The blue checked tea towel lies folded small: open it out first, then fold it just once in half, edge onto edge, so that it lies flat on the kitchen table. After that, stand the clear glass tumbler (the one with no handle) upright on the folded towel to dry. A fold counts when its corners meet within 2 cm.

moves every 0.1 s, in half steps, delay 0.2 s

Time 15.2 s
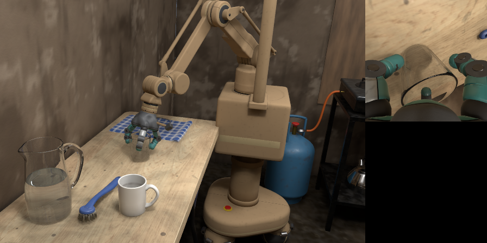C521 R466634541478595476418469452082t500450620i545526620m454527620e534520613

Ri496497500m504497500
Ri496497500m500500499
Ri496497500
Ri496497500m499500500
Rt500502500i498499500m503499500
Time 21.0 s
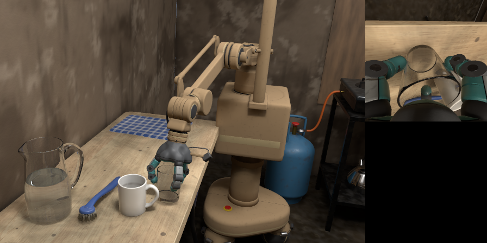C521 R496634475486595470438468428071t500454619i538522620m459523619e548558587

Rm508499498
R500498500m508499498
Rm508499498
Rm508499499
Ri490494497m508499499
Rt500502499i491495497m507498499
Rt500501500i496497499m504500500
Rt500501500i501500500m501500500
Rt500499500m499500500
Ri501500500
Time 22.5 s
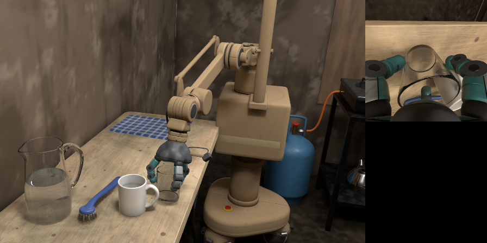C521 R496634475486595470438469428076t500451619i540523620m457525619e548558587

Rt500488500i516509498m489507500
Rt500491500i509505500
Rm497502500
Ri500500501
hold
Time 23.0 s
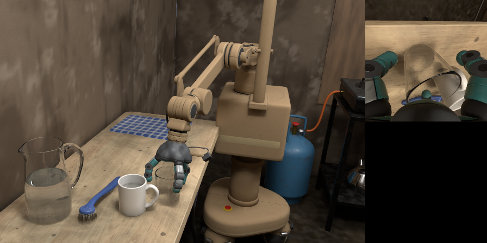C521 R496634475486594470438468428108t500437620i557533619m444532619e548558587

hold
R501472504t500498500i501501500m498501500
R502444507t500494500i504502500m495503500
R500422517t500491500i507504500m493504500
R498422528t500491501i509505500m491505500
R492440560504500499500t500491501i508505501m492504501
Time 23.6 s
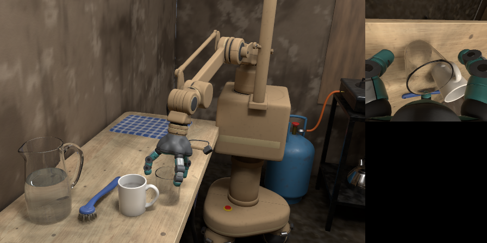C521 R496627476486594470438468428115t500432620i558534620m441534620e548553587

R487462591507500498500i507504500m494504501
R482482608508500497500t500495499m496502499
R480492612507500496500m498501499
R480500612508500494500m499500500
R482504613510500496500
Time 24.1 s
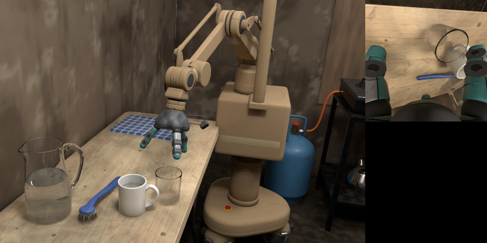C521 R493615496488596474437472427133t500421620i570540620m431540620e548528597

R482508613508500497500
R483510612508500497500
R482512613510500496500
R482512613510500496500
R482512613508500497500
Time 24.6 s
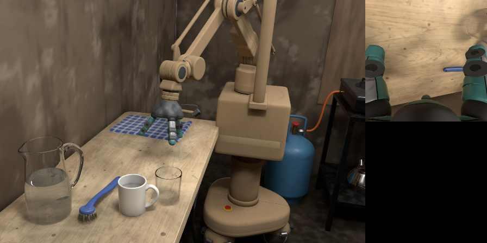C521 R489617525491597480437478426133t500420619i570540620m430540620e546513610

R483510612508502497500
R483510612510502496500
R482512613510500496500
R483512612508500497500
R483512612508500497500
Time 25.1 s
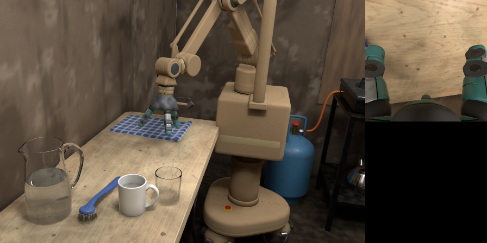C521 R484620557494599487436486424133t500420619i570540620m430540620e543504623

R483510612508500497500
R480510612510500496500
R482512613510500496500
R480512612508500497500
R482512613508500497500
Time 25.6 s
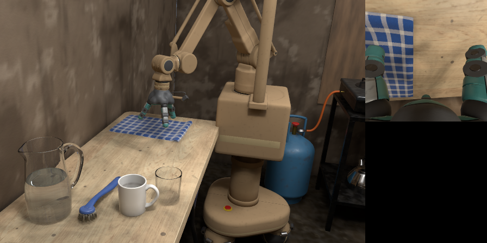C521 R480623586497600493436493424133t500420619i570540620m430540620e540500633

R482512611508500497500
R484522596508502497500
R488534578507502496500
R491550550
R495558526503500500500
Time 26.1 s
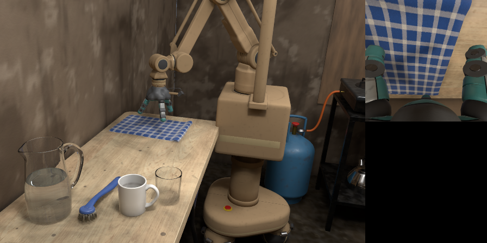C521 R476627610499600498435498424133t500420619i570540620m430540620e536499641

R499558507
R500548500
R500528500
hold
hold
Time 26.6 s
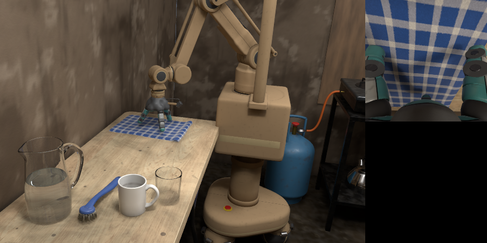C521 R475641615500600500435500424133t500420619i570540620m430540620e526507639

hold
R500500500
R500504500
R500508500
R500508500
R500508500
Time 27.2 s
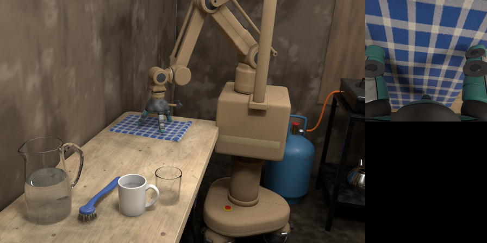C521 R475642615500600500435500424133t500420619i570540620m430540620e525509639

R500508500
R500508500
R500508500
R500510500
R500510500
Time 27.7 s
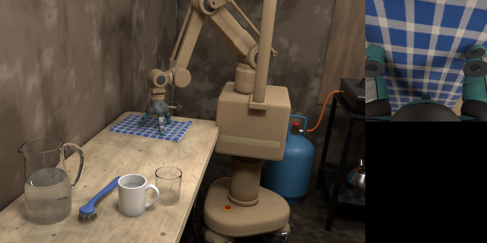C521 R475644615500600500435500424133t500420619i570540620m430540620e524510638

R500500500
hold
hold
Ri500500499
Ri500500499m501500499
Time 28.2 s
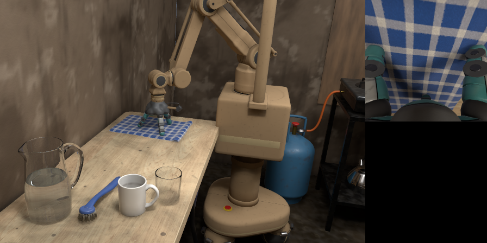C521 R475645615500600500435500424133t500420619i570540620m430540620e523511638

Ri500500499
Ri500500498
Rt500500501
R501502501
R503502497500508500500
R504500493500520500500i501500499m500500501
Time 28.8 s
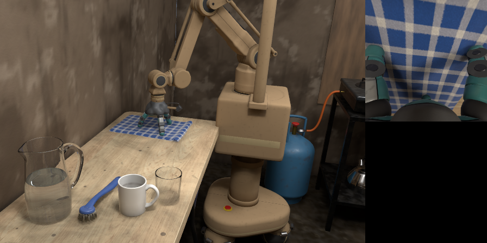C521 R475645615500600500435500424133t500419619i569540619m431540619e523511638

R504500487500528500500
R504500487500532500500i501500501
R504502487500534500500
R504502487500534500500t500501501
R504502487500532500500
